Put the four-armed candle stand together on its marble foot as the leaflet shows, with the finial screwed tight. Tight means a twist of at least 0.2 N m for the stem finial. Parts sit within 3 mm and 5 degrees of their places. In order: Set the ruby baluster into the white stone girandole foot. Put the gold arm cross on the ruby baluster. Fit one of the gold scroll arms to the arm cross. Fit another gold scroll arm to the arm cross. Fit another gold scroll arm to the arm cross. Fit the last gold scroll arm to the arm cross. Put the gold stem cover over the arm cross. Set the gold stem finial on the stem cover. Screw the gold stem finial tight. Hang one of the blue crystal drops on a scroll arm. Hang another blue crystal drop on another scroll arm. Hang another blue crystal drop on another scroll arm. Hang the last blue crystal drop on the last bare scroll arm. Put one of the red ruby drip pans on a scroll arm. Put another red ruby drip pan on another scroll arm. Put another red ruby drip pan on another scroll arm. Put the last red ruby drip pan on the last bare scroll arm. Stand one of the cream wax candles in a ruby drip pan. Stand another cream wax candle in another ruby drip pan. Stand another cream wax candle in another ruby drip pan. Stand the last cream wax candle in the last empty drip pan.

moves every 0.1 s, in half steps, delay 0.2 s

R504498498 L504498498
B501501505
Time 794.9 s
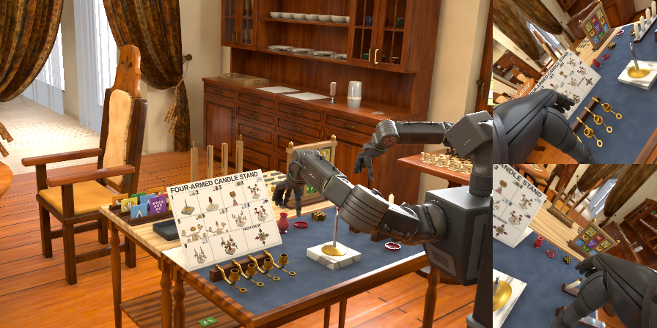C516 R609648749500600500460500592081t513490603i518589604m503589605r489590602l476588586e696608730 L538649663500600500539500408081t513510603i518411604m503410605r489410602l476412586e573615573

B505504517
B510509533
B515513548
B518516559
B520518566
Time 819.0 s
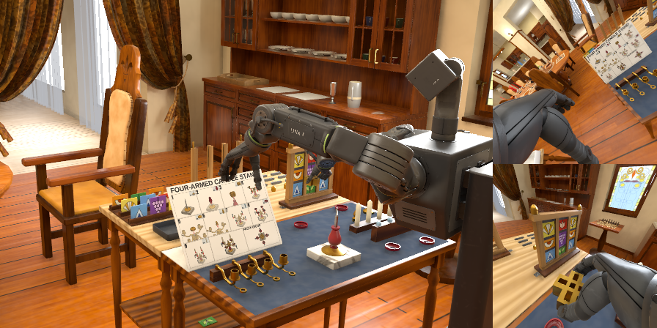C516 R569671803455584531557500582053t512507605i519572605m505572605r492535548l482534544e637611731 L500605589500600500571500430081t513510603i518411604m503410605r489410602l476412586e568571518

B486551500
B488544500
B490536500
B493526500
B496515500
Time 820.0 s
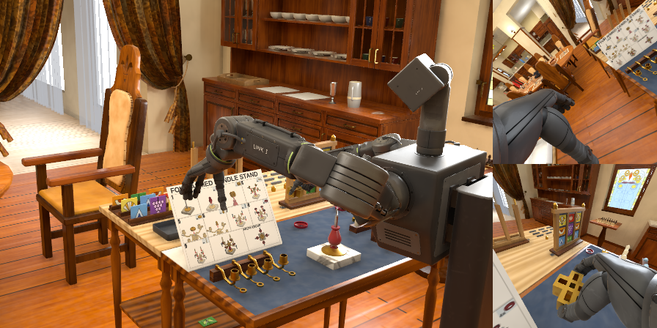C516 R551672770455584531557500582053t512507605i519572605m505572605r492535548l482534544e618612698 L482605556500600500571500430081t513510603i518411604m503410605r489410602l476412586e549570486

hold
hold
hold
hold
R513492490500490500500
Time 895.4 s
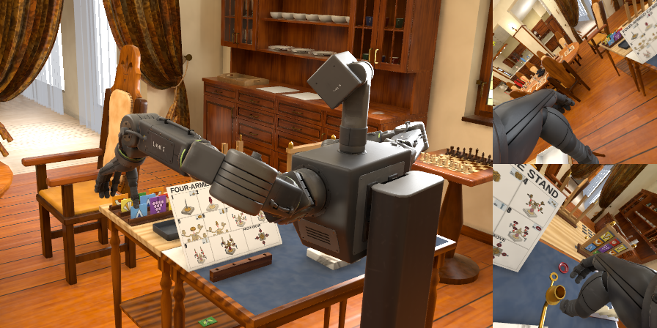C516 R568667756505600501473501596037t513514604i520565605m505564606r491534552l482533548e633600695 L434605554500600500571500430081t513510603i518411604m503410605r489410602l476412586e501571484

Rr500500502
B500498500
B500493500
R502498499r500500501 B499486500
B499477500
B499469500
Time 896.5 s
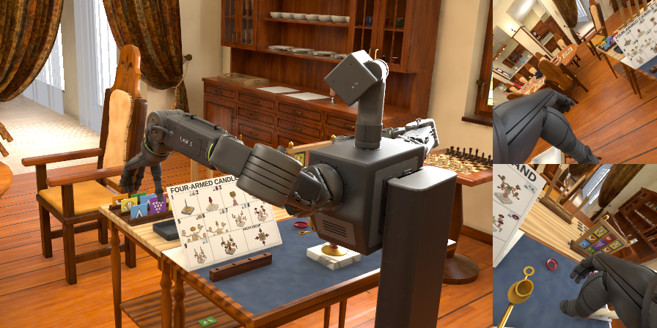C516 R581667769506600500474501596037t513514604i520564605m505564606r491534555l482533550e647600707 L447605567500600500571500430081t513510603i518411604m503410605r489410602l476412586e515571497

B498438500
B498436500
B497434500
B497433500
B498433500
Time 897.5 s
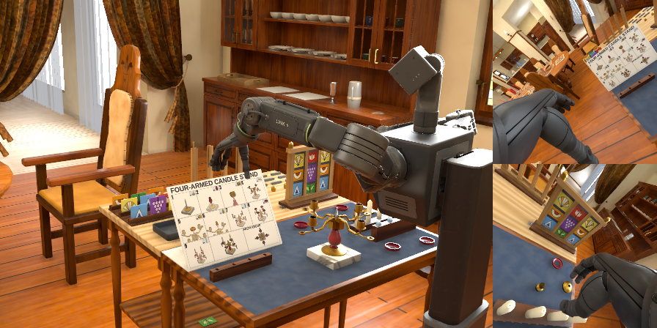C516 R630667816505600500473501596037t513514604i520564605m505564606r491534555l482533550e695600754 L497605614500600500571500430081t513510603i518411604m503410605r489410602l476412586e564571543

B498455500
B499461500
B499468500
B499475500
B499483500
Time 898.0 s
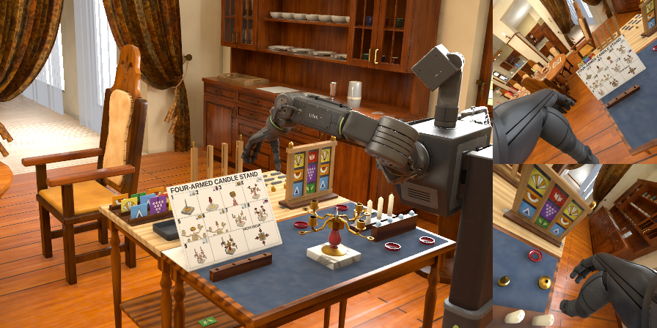C516 R649667834505600500473501596037t513514604i520564605m505564606r491534555l482533550e714600773 L516605632500600500572500430081t513510603i518411604m503410605r489410602l476412586e583571562

B500490500
hold
hold
hold
hold
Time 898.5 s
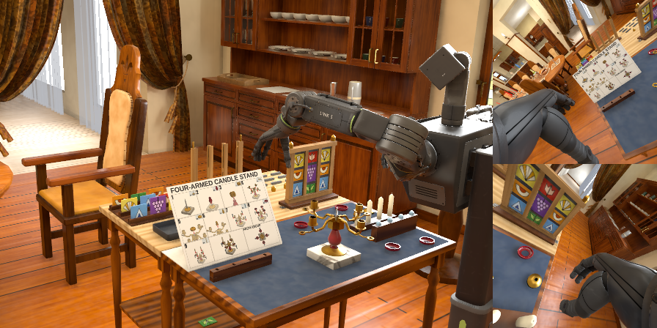C516 R655667840505600500473501596037t513514604i520564605m505564606r491534555l482533550e720599778 L522605638500600500572500430081t513510603i518411604m503410605r489410602l476412586e589571567

hold
hold
hold
hold
hold
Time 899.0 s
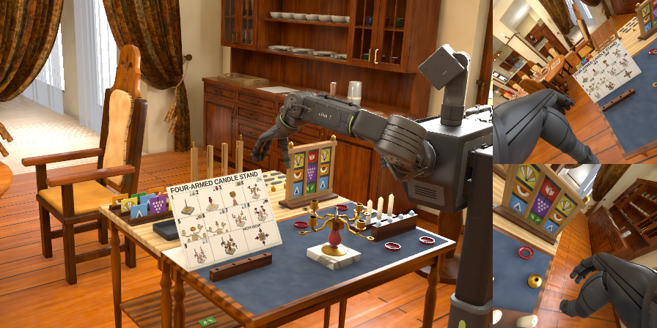C516 R655667839505600500473501596037t513514604i520564605m505564606r491534555l482533550e720600778 L522605637500600500572500430081t513510603i518411604m503410605r489410602l476412586e589571567

R501502497 L501502497
R502514499e500516500 L501514497e500516500
R502532499e500534500 L504532498e500534500
R502550499e498550501 L502552499e500550500
R501562497e498558501 L502564499e500558500
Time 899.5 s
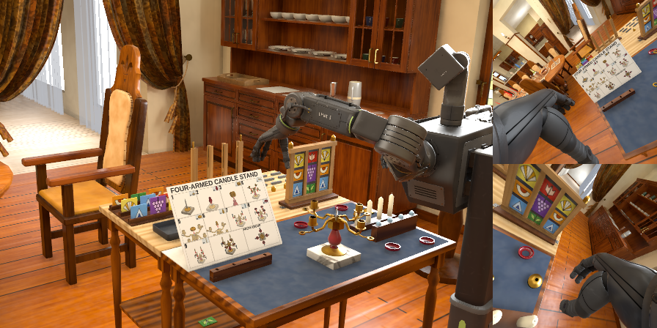C516 R655668839506600501473501596037t513514604i520564605m505564606r491534555l482533550e720602778 L522607637500600500572500430081t513510603i518411604m503410605r489410602l476412586e589573567

R501568497e496562502 L501570497e500560500
R501564497e498560501 L501564497e500560500
R502554499e500558500 L503554497e500558500
R502536499e502550499 L504536498e498550501
hold
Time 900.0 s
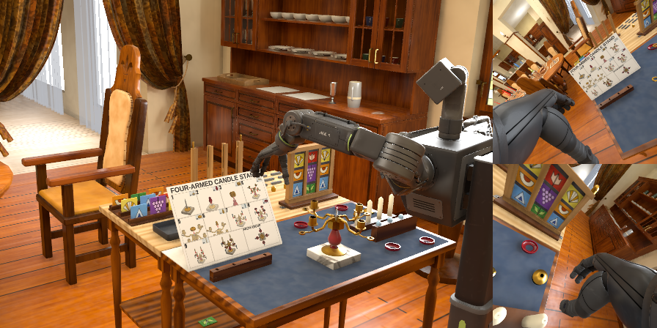C516 R655680839506600500473501596037t513514604i520564605m505564606r491534555l482533550e720611779 L522618637500600500572500430081t513510603i518411604m503410605r489410602l476412586e589582567

L502506499
hold
hold
R488518512501502502500t500498500i500502500m500502499
R473540529499506503500t500492500i500508500m500508499
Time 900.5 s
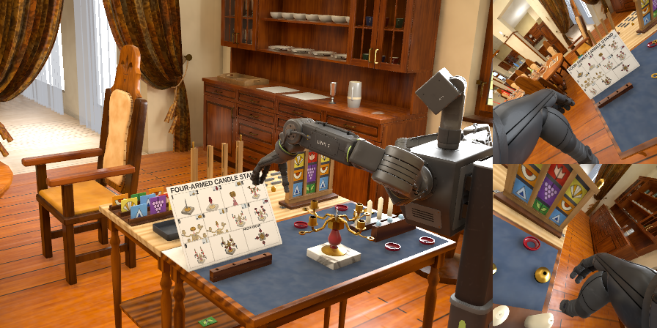C516 R655684839505600501473501596037t513514604i520564605m505564606r491534555l482533550e721617778 L522623637500600500572500430081t513510603i518411604m503410605r489410602l476412586e589588567

R458566545500510504500t500487500i500513500m500513500
R449586553500512504500
R449602553501514506500
R453610547501514506500e390548522 L501500497
R467606534502512505500e403552514
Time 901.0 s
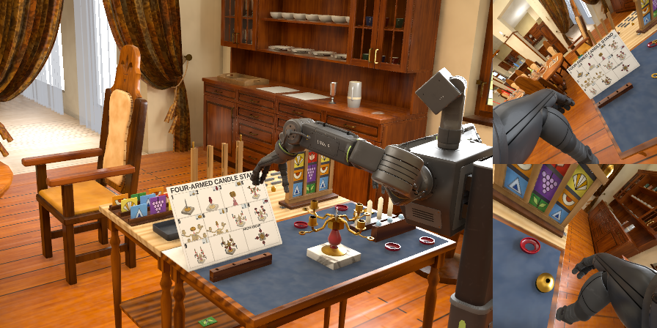C516 R648695847504600499478501598061t513503604i520577605m505577605r491534555l482533550e710619783 L522623638500600500572500430081t513510603i518411604m503410605r489410602l476412586e589588567

R479592522502510505500
R491562510
R497532503
hold
hold
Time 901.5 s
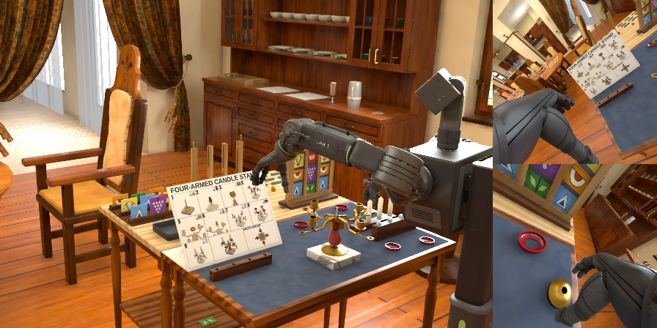C516 R642714853500600499485501599064t513501604i520577605m505577605r491534555l482533550e692628786 L522623637500600500572500430081t513510603i518411604m503410605r489410602l476412586e589589567

hold
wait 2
R500514500
R500528500
R498536501
R500534500
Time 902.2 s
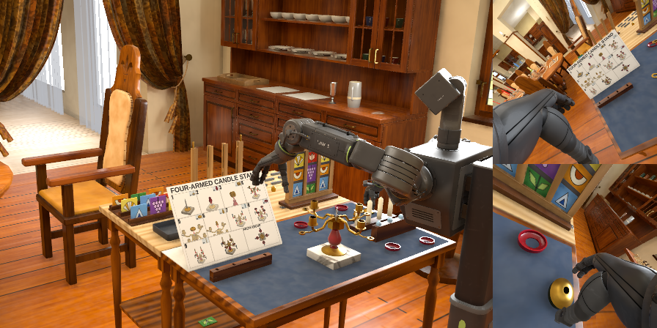C516 R642716853500600500485500599064t513501604i520577605m505577605r491534555l482533550e690631785 L522623637500600500572500430081t513510603i518411604m503410605r489410602l476412586e589589567

R500522500
hold
hold
R501500497502500499500
hold
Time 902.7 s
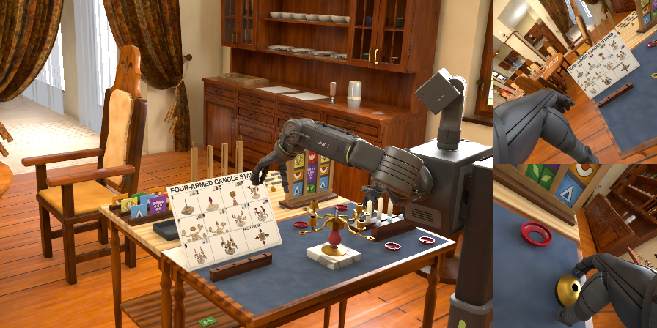C516 R642721853500600499485501599064t513501604i520577605m505577605r491534555l482533550e688634785 L522623637500600500572500430081t513510603i518411604m503410605r489410602l476412586e589589567

hold
hold
hold
R504498498t500506500i500494500m500495500
hold
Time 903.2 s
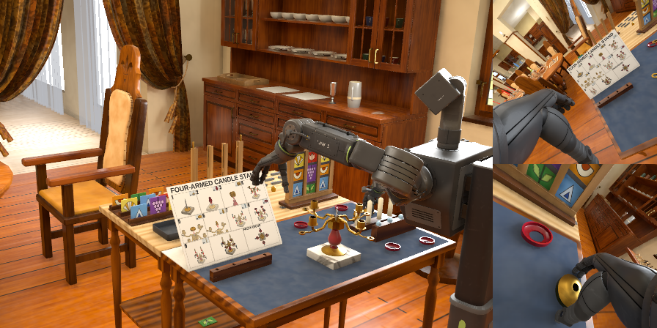C516 R641721853500600500485500599064t513501604i520577605m505577605r491534555l482533550e688634785 L522623637500600500572500430081t513510603i518411604m503410605r489410602l476412586e589589567

R503500501t500506500i500494500m500495500
Rt500505500i500494500m500495500
Rt500505500i500495500m500495500
R501502497t499500500i500495500m500495500
Rt500499500i501500500m500495500
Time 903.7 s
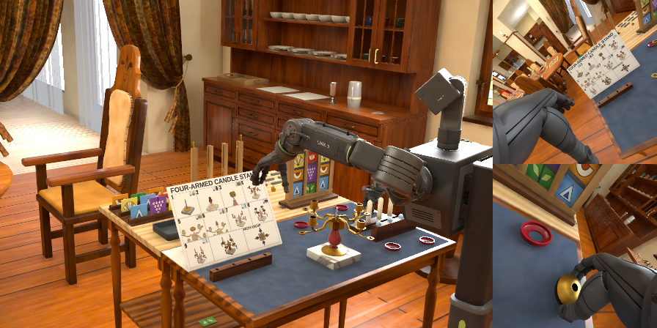C516 R642721853500600500485500599050t513508604i520569605m505571605r491534555l482533550e688634785 L522623637500600500572500430081t513510603i518411604m503410605r489410602l476412586e589589567

Rm500495500
Ri500501500m500495500
Rt500504500i499498500m500499500
Rt501510500i499495500m500496499r500500499l500500499
Rt501516499i499492500m500493499r500500497l500500498
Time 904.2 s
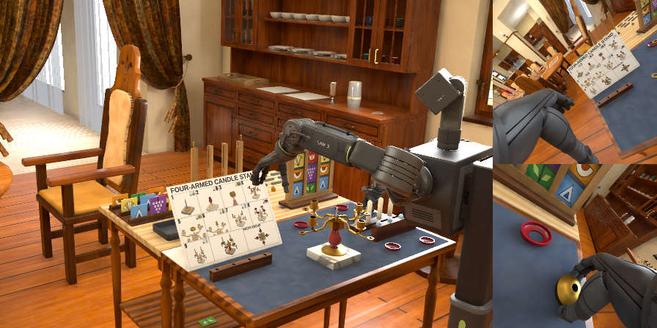C516 R642721853500600501485500599049t513507604i520569605m505568605r491534555l482533550e688634785 L522623637500600500572500430081t513510603i518411604m503410605r489410602l476412586e589589567

R502502499t501516498m500492498
Rt501516498i500491499m500491498l501500498
Rr500500498l501501498
Rr500500498
R502494499r500500498l500500498
R501478497
R500454496500496500500i499492499r500500498l500500498
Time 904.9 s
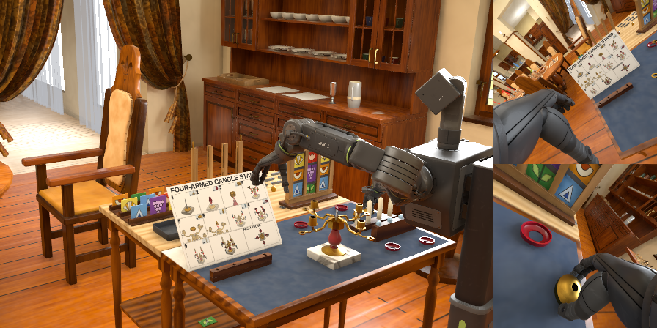C516 R642721853500600500486500599045t513509604i520567605m505566605r492534551l482534546e688634785 L522623637500600500572500430081t513510603i518411604m503410605r489410602l476412586e589589567

R500428489500490500500
R492408477500480500500e553440501
R482394460500474500500r500501498l500501498e560434498
R471392439498468501500
R461398417498466501500
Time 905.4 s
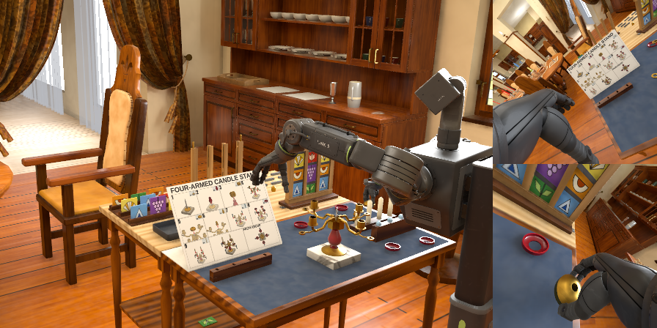C516 R641710851500600501479499598045t513509604i520567605m505566605r492534549l482534544e694628786 L522623637500600500572500430081t513510603i518411604m503410605r489410602l476412586e589589567

R455406402498464501500
R450412395500464500500
R445420391498464501500r500501499
R445428384498464501500e523474492
R445436380498462501500e511474495
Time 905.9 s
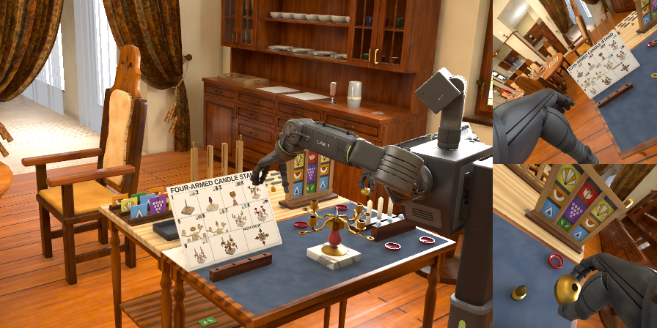C516 R632691834500600501457499590045t513509604i520567605m505566605r492535547l482535543e706618784 L522623637500600500572500430081t513510603i518411604m503410605r489410602l476412586e589588567

R445442376498462501500
R444446372498464501500
R444448372498464501500
R444450372498464501500
R444456374499464498500e468476507
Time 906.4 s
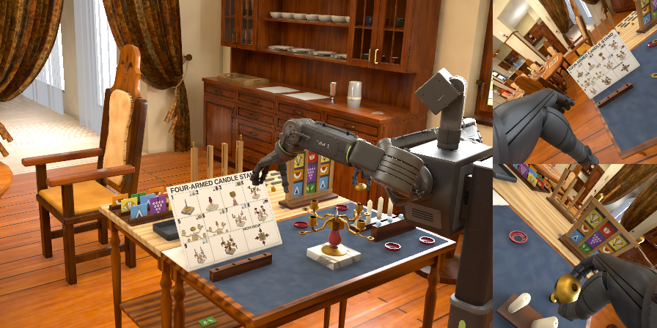C516 R621678810500600501436499577045t513509604i520567605m505566605r492536547l482535543e709614783 L522623637500600500572500430081t513510603i518411604m503410605r489410602l476412586e589588567

R444458374499464498500e460474509
R444462372500464500500e447472508
R441464371498464501500e440472509
R442468368498464501500e429472507
R442472368497464499500e419470505
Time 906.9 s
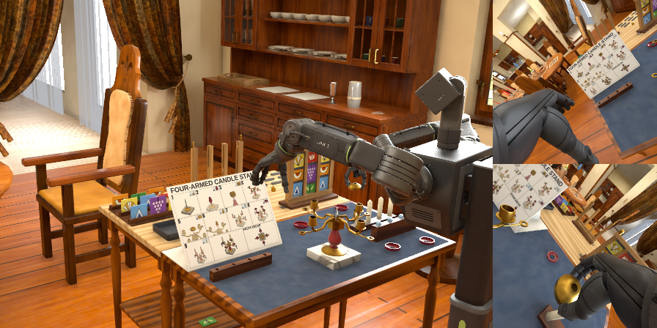C516 R609670785500600501419499558045t513509604i520567605m505566605r492536547l482535543e703609784 L522623637500600500572500430081t513510603i518411604m503410605r489410602l476412586e589588567

R442476368498464501500e411474502
R441482366498464501500e403476497
R439488367498464501500e396478493
R440498369498464501500
R440504373500464500500
